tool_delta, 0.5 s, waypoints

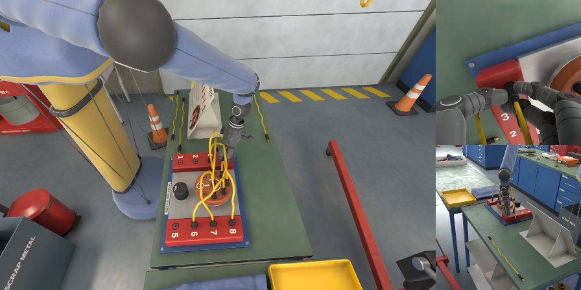R 21 733 572, -22 97 -12, -29 -18 -94, 0, tips 0 -12 158, 15 18 164, -15 -2 157. Base. Camera 808, -1 75 66, 100 1 0

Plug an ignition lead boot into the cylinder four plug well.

R500500500500500500531t500485500i500508495m500532503 B500500500
